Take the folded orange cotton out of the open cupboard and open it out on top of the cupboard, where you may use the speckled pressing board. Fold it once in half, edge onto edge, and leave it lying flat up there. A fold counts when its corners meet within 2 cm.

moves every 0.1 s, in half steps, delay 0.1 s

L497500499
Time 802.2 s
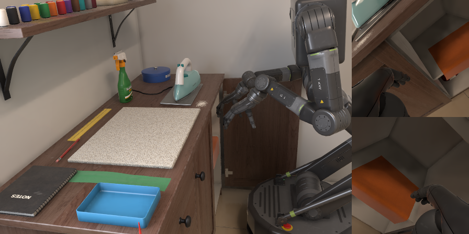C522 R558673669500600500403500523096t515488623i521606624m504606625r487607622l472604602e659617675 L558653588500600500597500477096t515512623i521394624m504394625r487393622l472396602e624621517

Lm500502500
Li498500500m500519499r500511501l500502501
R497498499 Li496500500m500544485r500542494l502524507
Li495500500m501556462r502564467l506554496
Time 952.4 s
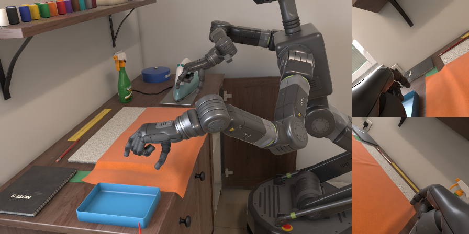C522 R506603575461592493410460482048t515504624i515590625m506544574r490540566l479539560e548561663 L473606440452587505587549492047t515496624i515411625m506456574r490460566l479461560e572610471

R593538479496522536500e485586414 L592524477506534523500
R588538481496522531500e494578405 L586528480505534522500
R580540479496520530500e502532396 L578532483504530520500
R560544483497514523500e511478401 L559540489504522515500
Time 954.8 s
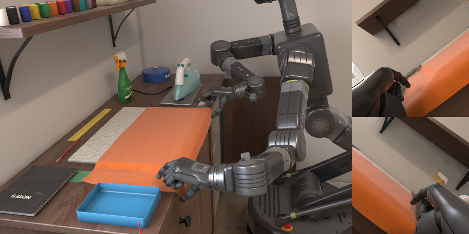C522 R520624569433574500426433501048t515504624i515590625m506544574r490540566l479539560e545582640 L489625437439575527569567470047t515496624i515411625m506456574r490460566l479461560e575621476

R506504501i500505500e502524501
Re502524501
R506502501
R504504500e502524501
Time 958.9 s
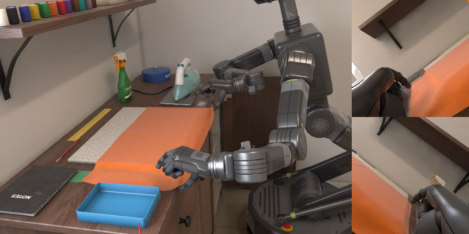C522 R519617570433574500426433501051t515502624i515591625m506544574r490540566l479539560e550607646 L489618438439575527569567470043t515493624i515413625m506456574r490460566l479461560e575619475

R508504502t500506500i500494500e509522496 L507502499t500496500i500505500
Rt500506500i500494500e509522496 L509502500t500496500i500505500
R506502501t500505500i500494500e510522494 L507502499t500496500i500505500
R506500501t500505500i500495500e512520495 L506500501t500497500i500505500
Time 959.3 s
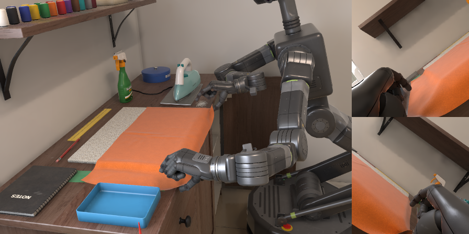C522 R520618570433574500426433501040t515509624i515584625m506544574r490540566l479539560e552611646 L490619437439575527569567470035t515488624i515420625m506456574r490460566l479461560e576620475

R508502502t500505500i500495500e512522495 L506500501t500497500i500505500
R505500503i500495500e512520495 L506498501t500496500i500505500
R505502503t500504500i500495500e512520495 L506500501t500496500i500505500
R506500501t500503500i500495500e512518495 L507498499t500496500i500505500
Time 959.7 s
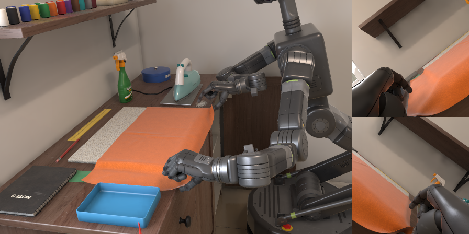C522 R521619570433575500425433501033t515513624i515579625m506544574r490540566l479539560e554615645 L491620437439575527569566470029t515485624i515425625m506456574r490460566l479461560e576620475

R508502502t500504500i500495500e512520495 L507500499t500496500i500505500
R508500502t500504500i500495500e512520495 L507498499t500496500i500505500
R508502502t500504500i500495500e512520495 L506500501t500496500i500505500
R506500501t500504500i500495500e513520493 L506500501t500496500i500505500
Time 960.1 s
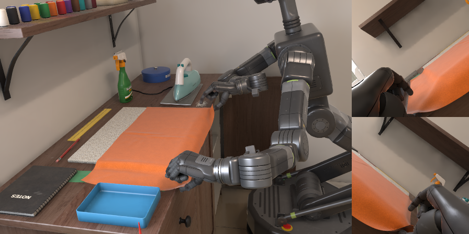C522 R522619570433574500426433501025t515518624i515572625m506544574r490540566l479539560e556619645 L491620437439575527569567470020t515479624i515431625m506456574r490460566l479461560e577620475

R506502501t500504500i500495500e513520493 L506500501t500496500i500505500
R506500501t500504500i500495500e513520493 L507500499t500496500i500505500
R508500502t500504500i500495500e513518493 Lt500496500i500505500
R508500502t500504500i500495500e514518494 L506500501t500496500i500505500
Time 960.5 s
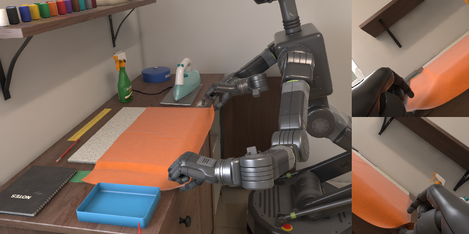C522 R523620570433575500425433501017t515522624i515566625m506544574r490540566l479539560e559623644 L492621436439575527569567470013t515475624i516437626m506456574r490460566l479461560e577621475

R506502501t500504500i500495500e514518494 L506500501t500495500i500505500
R505502503t499504500i500495500e514518494 L507500499t500495500i501506500
R505502503t500504500i501495500e514520494 L507500499t500495500i501506500
R505500503t500504500i501495500e514518494 L506498501t500495500i501506500
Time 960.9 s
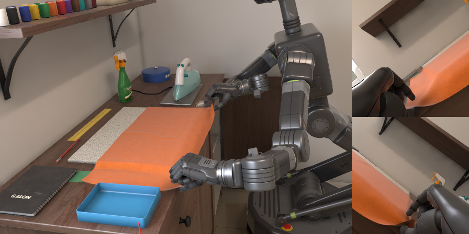C522 R524621570433575500425433501010t515527624i515560626m506544574r490540566l479539560e561627644 L493622436439575527569566470004t515469624i516443626m506456574r490460566l479461560e578621475

R506500501t500504500i501495500e510512494 L505498503t500495500i501506499
R508500502t500504500i500495500 Lt500495500i501506499
R508502502t500505500i500495500 Lt500495500i501505498
Rt500505500i501495499 L502496501t500495500i500503499
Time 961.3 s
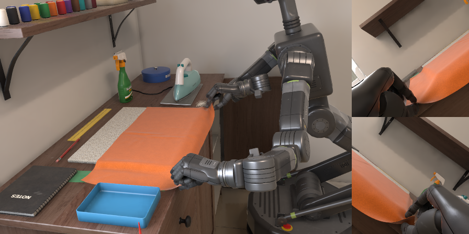C522 R525621570433574500426433501002t515532624i516555626m506544574r490540566l479539560e563629643 L494622436439575527569567470000t515464625i517450625m506456574r490460566l479461560e578621475

R504500502t500505500i501494499 Lt500494500
Rt500505500i501495499 Lt500493499
Rt500505500 Lt500492499
Rt500506500 Lt500494499i500502500
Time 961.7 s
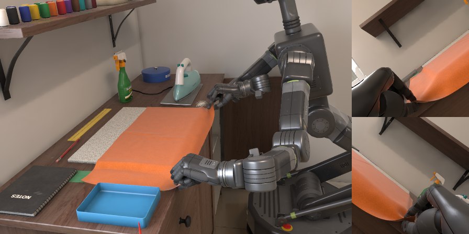C522 R526622570433574500426433501000t515536625i517550625m506544574r490540566l479539560e564630643 L494622436439575527569566470000t515462625i517448626m506456574r490460566l479461560e578621475

Ri500499499 Lt501489496i501508497m500500499r500499498l500500499
Rt500510497i501492497r500500499l500500499 Lt502483494i503516494m500500497r500500497l501500497
Rt501517494i502484494m500500497r500500497l500500497 Lt503478491i504519492
Rt502523492i504480491l501500497 Lt502475492i503519492m500500497r500500497
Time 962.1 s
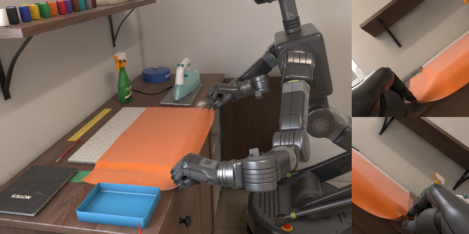C522 R526622570433574500426433501000t515536626i517550625m506544574r490540566l479539559e564630643 L494622436439575527569567470000t515462626i517450625m506456572r490460564l479461558e578621475

Rt502523492m500500497r500500497 Lm500500497r500500497l501500497
Rm500500497r500500497l501501497 Lm500500497
Rt507519493m500500497 Lm500500497r500500497
Rm500500497r500500497 Lm500500497r500500497l500500498
